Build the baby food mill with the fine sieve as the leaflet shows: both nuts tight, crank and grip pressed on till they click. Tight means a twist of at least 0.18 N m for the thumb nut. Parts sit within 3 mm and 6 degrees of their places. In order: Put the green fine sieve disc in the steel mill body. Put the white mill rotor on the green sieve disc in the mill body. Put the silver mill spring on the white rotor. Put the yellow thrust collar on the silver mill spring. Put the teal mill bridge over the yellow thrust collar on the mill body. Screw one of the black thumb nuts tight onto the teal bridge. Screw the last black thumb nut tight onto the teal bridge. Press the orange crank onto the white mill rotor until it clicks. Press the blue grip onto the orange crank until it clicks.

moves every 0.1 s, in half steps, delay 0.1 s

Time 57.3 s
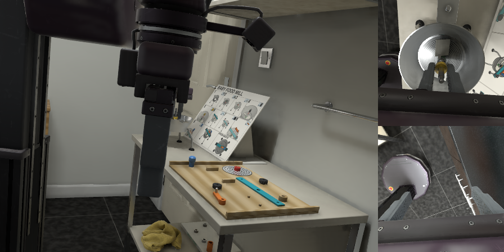C510 R495527344500600500503500400110e441409325 L494557614500600500591500542022e446447574

L500496498500500500515
L500498498500500500510
hold
L498498498
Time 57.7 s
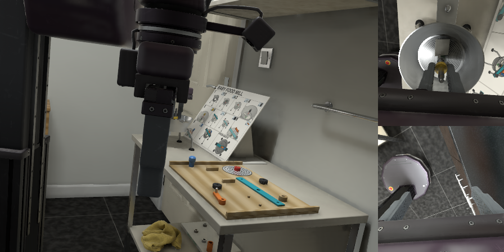C510 R495527344500600500503500400110e441409325 L494557614500600500591500542022e446447574

hold
hold
L498496498
L499478496
L503452493500500498500
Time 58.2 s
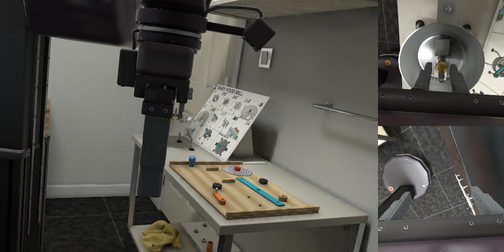C510 R495527344500600500503500400110e441409325 L494556614500600500591500542032e446447574

L516442470
L530448442500500500506
L546462422
L552476412
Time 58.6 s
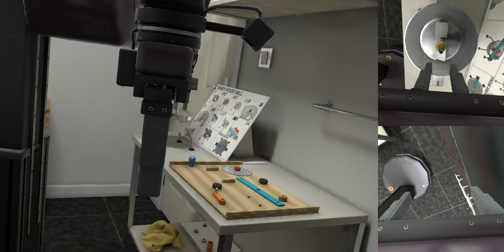C510 R495527344500600500503500400110e441409325 L500545606501600500590499543033e441444573

L553494408498500500500
L553508410
L550518413
L550526413
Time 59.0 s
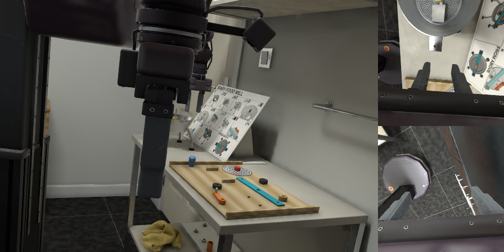C510 R495527343500600500503500400110e441409325 L512545586500600500591500542038e445445573

L550530413
L550530413
L550528413
L550528413
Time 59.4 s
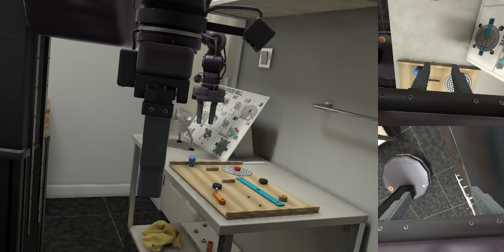C510 R495527344500600500503500400110e441409325 L522551569500600500590500543038e456450574

L550530413
L550530415e575524485
L550528415e579524478
L550526415
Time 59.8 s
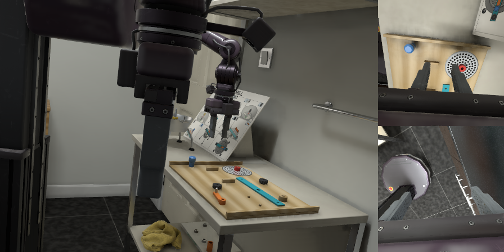C510 R495527343500600500503500400110e441409325 L534558550500600499590500543038e471457572

L546532414
L550530413
L550530415
L550528415
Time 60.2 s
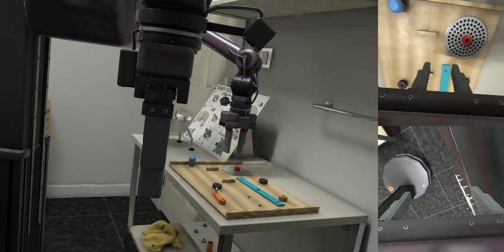C510 R495527343500600500503500400110e441409325 L548565529500600500591500543038e488464565

L549528417
L547528419
L541524427
L533520439
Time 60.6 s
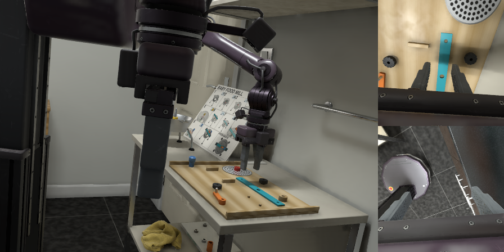C510 R495527343500600500503500400110e440409325 L559572511500600500591500542038e503471552

L525514455
L518510471e525504466
L509504486
hold
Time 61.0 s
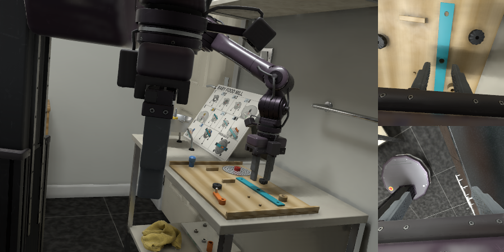C510 R495527343500600500503500400110e440409325 L565575502500600500591500542038e511474542

hold
hold
hold
L498500502
L497500505
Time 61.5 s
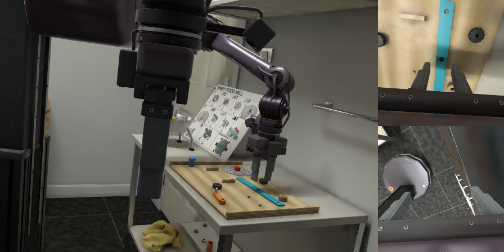C510 R495527343500600500503500400110e441409325 L565575501500600500591500542038e511474542

hold
hold
L498502502
L499518504
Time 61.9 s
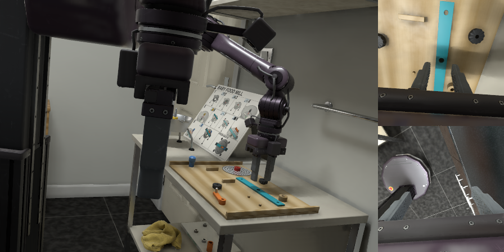C510 R495527343500600500503500400110e441409325 L565575502500600500591500542038e511474542

L497534505
L498538502
L498532500
L498518500502500500500
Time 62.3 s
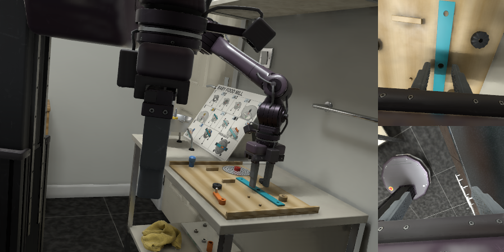C510 R495527343500600500503500400110e441409325 L565582503500600500591500542038e511477540

hold
hold
L498498500500500500478
hold
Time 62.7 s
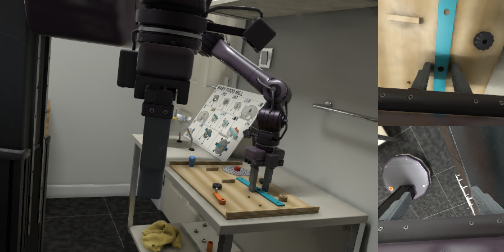C510 R495527343500600500503500400110e441409325 L565584502500600501591500542038e511478539

hold
hold
hold
hold
hold
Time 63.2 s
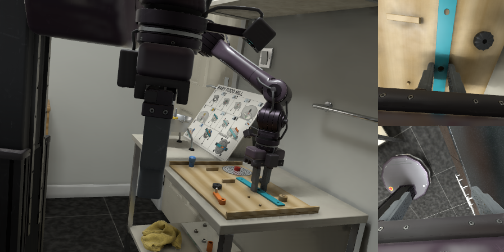C510 R495527343500600500503500400110e441409325 L565584502500600501591500542024e511478539

hold
L497472503498500498500
L495444507
L483430526
L467432551
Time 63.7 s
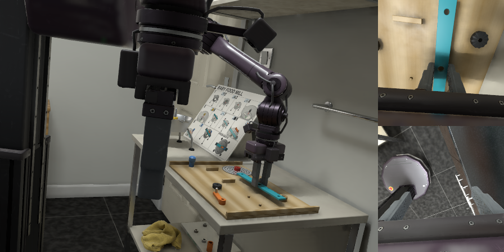C510 R495527343500600500503500400110e441409325 L564578503501600500591499542024e510475542

L457444571
L449458583
L446464586e438462561
L446464586
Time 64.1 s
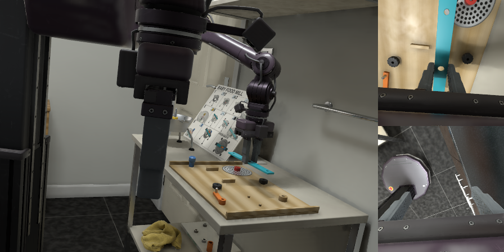C510 R495527343500600500503500400110e441409325 L555566517501600500591499542024e499468556

L446464586
L446464586
L446464586
L446464586
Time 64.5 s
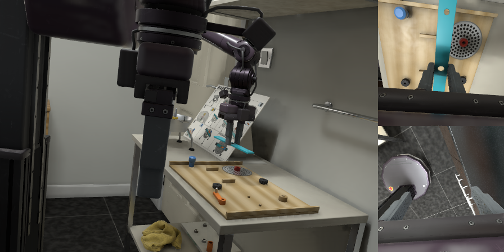C510 R495527343500600500503500400110e441409325 L543558536501600499591500542024e483460568

L448464586
L448464586
L446466586
L446466586
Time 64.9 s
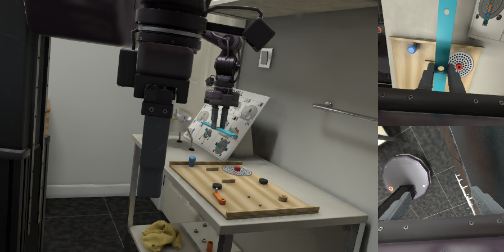C510 R495527343500600500503500400110e441409325 L533551553501600499591500542024e465453573

L446466586
L444470587
L444474589
L444478589
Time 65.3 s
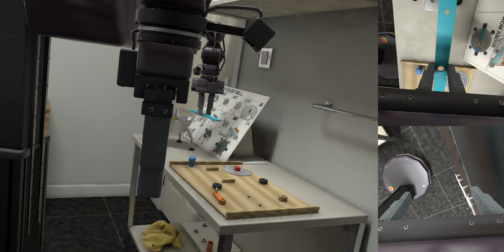C510 R495527344500600500503500400110e441409325 L519543575501600499591500542024e450448574

L443484589e462494496
L444492589
L446500588
L446508584
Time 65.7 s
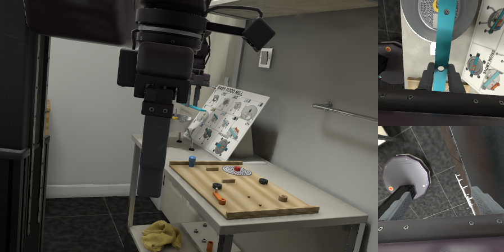C510 R495527344500600500503500400110e441409325 L507540595501600499591500542024e441446573

L453512572
L461510560
L471506544
L480504529
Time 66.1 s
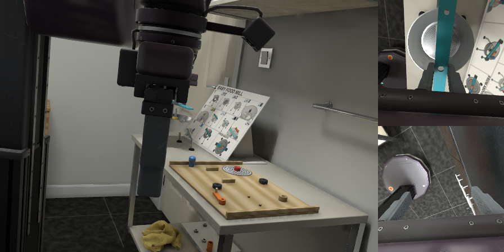C510 R495527344500600500503500400110e441409325 L497542611500600499591500542024e440445573

L489502513
L496498501
hold
hold
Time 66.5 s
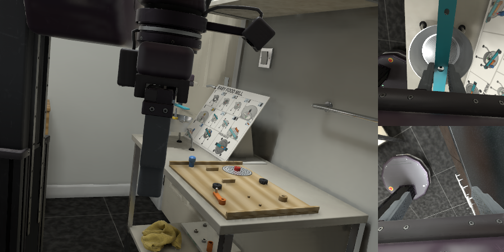C510 R495527344500600500503500400110e441409325 L494543615500600499591500542024e441445573

hold
hold
L499498496
L499498494
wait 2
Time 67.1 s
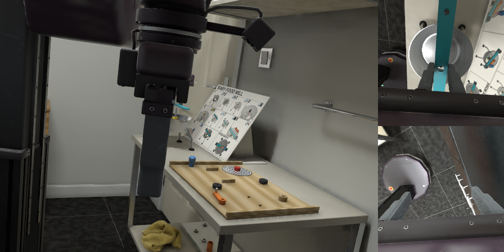C510 R495527344500600500503500400110e441409325 L494543615500600499591500542024e441444573

hold
L500502498
L499506496
L499508496
L499508496502500502500
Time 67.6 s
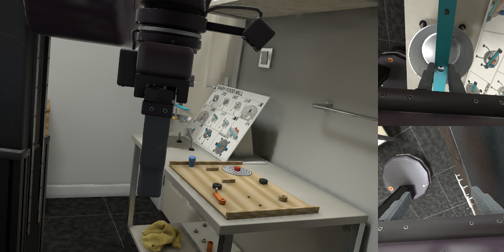C510 R495527344500600500503500400110e441409325 L494544615500600499591500542024e441445573

L499508496
L500510498
L498510498
L498508498
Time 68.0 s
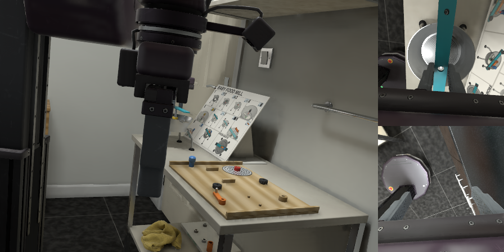C510 R495527344500600500503500400110e441409325 L495546614500600500591500542024e442445573

L498508498
L498508500
L498508500
L498510498
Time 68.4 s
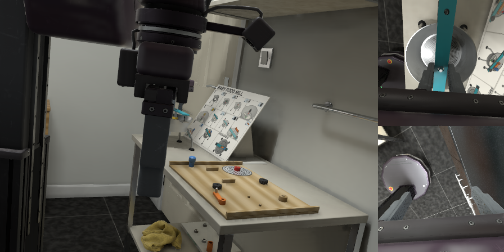C510 R495527344500600500503500400110e441409325 L494549615500600500591500542024e443445573

L498510498
L498508498
L498508498
L498508498
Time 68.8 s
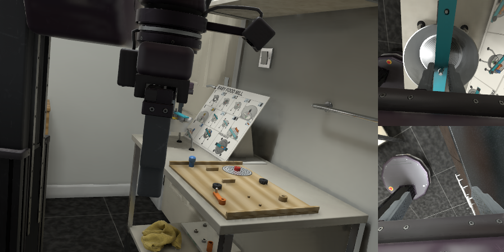C510 R495527344500600500503500400110e441409325 L494551615500600500591500542024e444446573

L498508498
L498508498
L498508498
L498504498
